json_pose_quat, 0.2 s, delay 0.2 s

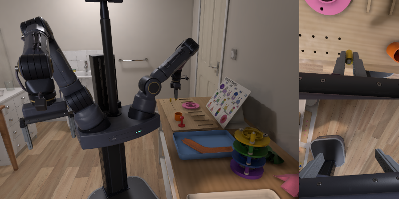R 410 -344 1099, 0 0 -100, 0 -100 0, 110. L -160 562 899, -1 0 -100, 91 -41 -1, 14. Base. Camera 1019 -336 1410, -82 46 -34, 50 87 -3
{"right": {"position": [0.410, -0.344, 1.099], "rotation": [0.001, 1.000, 0.000, 0.000], "gripper": 0.110}, "left": {"position": [-0.160, 0.562, 0.899], "rotation": [0.003, -0.839, -0.545, 0.001], "gripper": 0.014}, "base": [0.000, 0.000, 0.000]}

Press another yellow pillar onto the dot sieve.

{"right": {"rotation": [0.000, 1.000, 0.000, -0.001]}, "left": {"position": [-0.053, 0.552, 0.919], "rotation": [0.000, -0.839, -0.544, 0.000], "gripper": 0.000}}
